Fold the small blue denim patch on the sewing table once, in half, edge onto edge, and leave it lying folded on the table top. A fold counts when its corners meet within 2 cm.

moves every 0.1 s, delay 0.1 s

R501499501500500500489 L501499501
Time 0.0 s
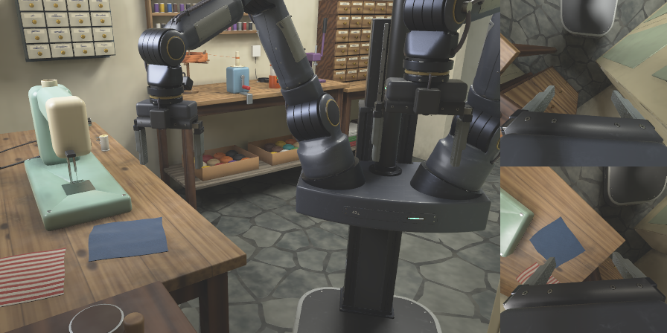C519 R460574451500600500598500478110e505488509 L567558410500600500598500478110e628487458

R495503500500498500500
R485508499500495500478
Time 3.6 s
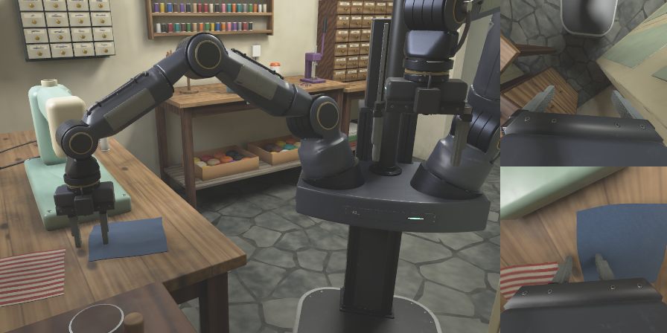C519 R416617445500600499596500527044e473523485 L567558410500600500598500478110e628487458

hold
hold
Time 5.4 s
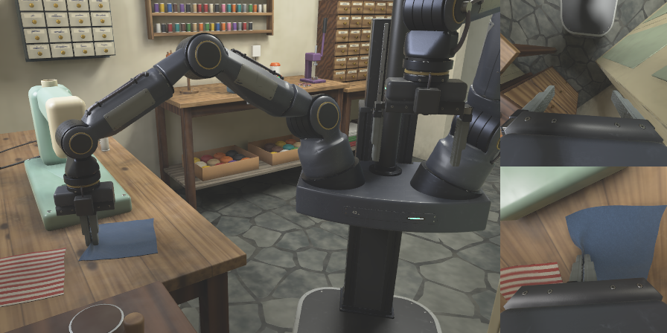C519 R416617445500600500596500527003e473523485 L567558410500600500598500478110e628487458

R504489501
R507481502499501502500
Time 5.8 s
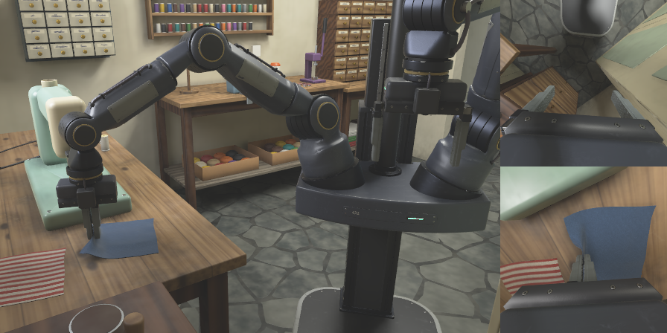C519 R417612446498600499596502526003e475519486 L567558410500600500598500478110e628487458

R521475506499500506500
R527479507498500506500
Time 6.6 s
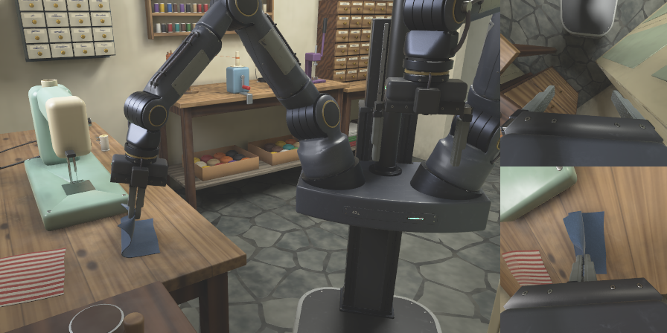C519 R437604451481598495594520526003e493497496 L567558410500600500598500478110e628487458

R515518504499500505500
R510516503
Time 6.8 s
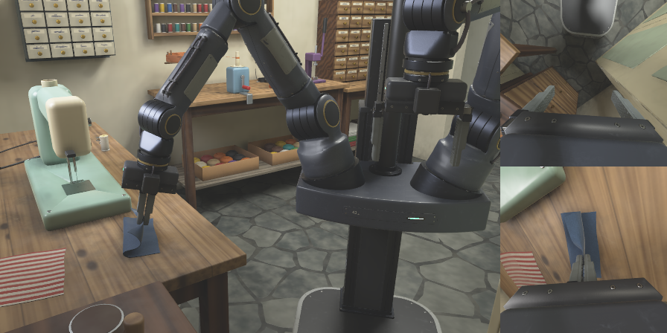C519 R441608452477597493594524525003e494496496 L567558410500600500598500478110e628487458

R506513502500500501500
R503508501
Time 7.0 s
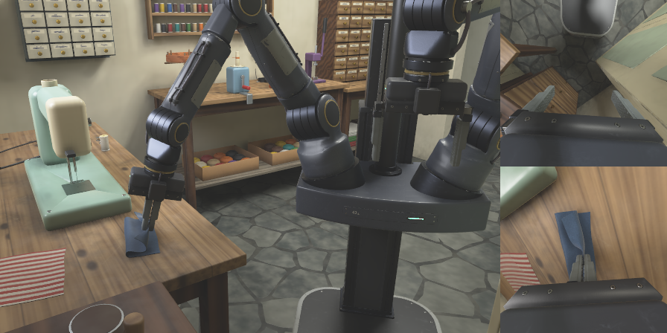C519 R444613453475597493593526525003e494496494 L567558410500600500598500478110e628487458

R502502501
hold
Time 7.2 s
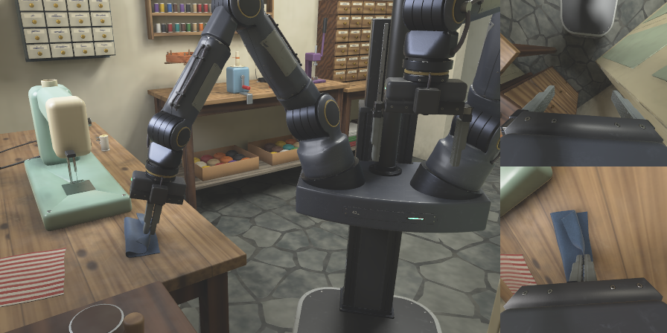C519 R444614453475597493593526525003e494497493 L567558410500600500598500478110e628487458

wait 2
R500499501500500500517
hold
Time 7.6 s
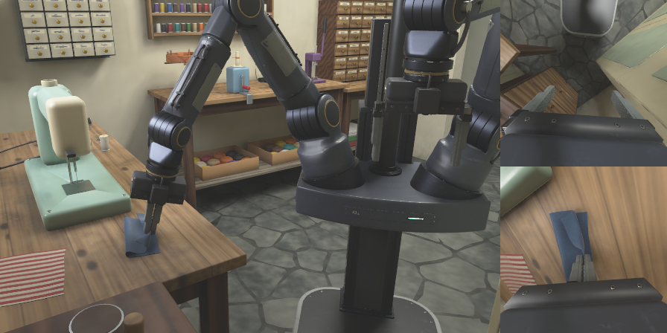C519 R444614453475597493593526525003e494497493 L567558410500600500598500478110e628487458

hold
hold
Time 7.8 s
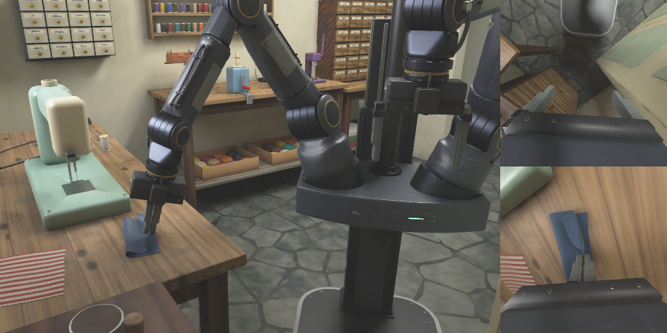C519 R444614453475597493593526525003e494497493 L567558410500600500598500478110e628487458

hold
hold
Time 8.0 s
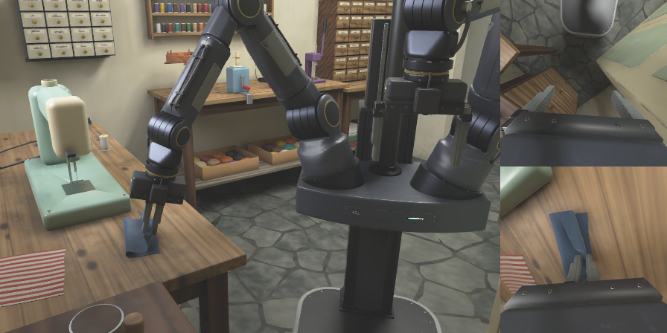C519 R444614453475597493593526525009e494497493 L567558410500600500598500478110e628487458

R502498501
R505496502
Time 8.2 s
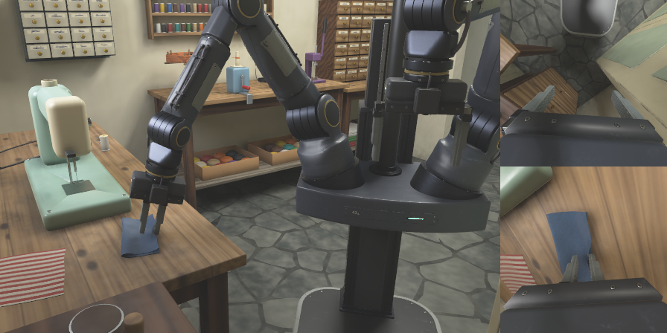C519 R444614453475597493593526525020e494497493 L567558410500600500598500478110e628487458

R508494503
R512492504
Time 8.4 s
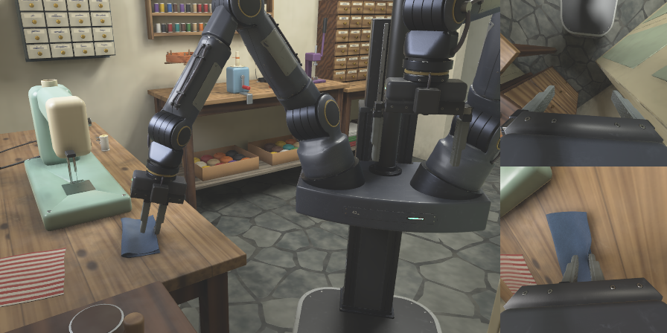C519 R445614453475597493593526525020e494497493 L567558410500600500598500478110e628487458

R515489504500500500515
R518483505501500497500
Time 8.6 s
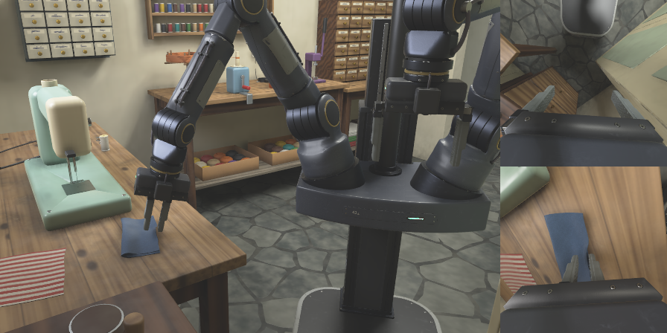C519 R447612454475597493593526525020e496495494 L567558410500600500598500478110e628487458

R519476506502500494540
R520468506502500493540
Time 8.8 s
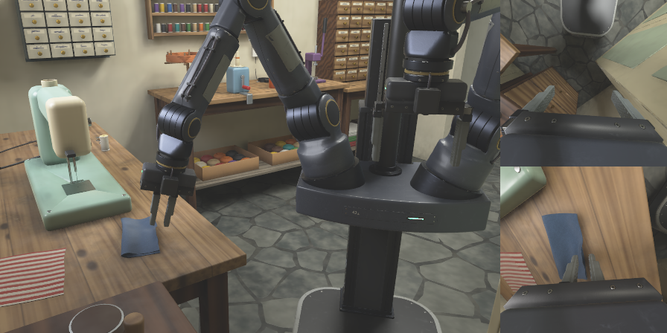C519 R451609455477597494594524526020e498493497 L567558410500600500598500478110e628487458

R519462505502500492540
R516458504502500491540
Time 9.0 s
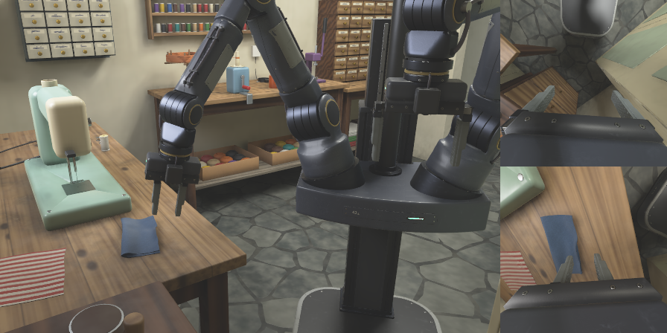C519 R455603456482598495595519526047e501490503 L567558410500600500598500478110e628487458

R513459503502500492540
R509467502502500493535
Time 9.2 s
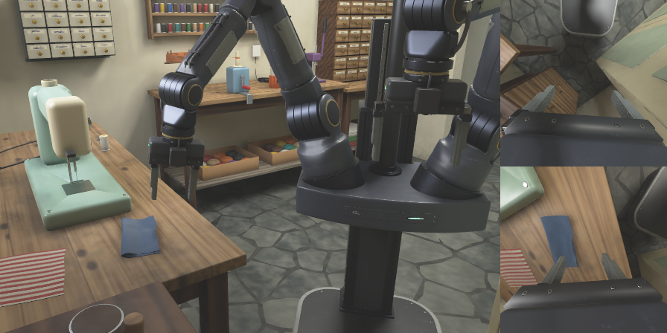C519 R458593457488599497596512526076e505488508 L567558410500600500598500478110e628487458

R506477502502500494500
R503488501
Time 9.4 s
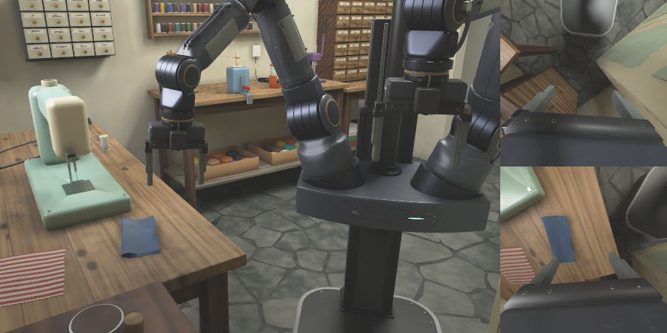C519 R460587457492600498596508526097e506487511 L567558410500600500598500478110e628487458

hold
hold
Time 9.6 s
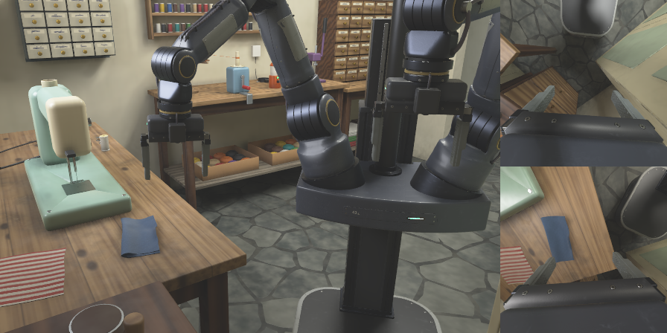C519 R461583457496600499596504526110e507487511 L567558410500600500598500478110e628487458

R501499501
hold
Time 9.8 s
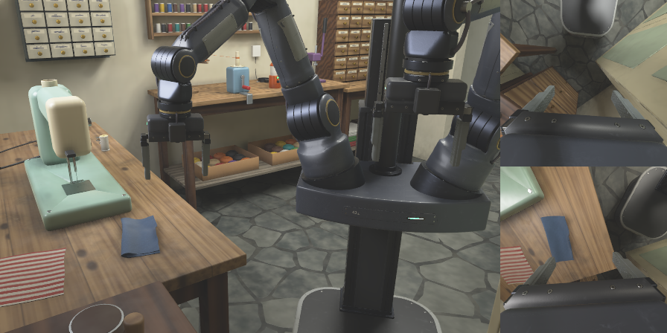C519 R461583457496600499596504526110e507487511 L567558410500600500598500478110e628487458

hold
hold
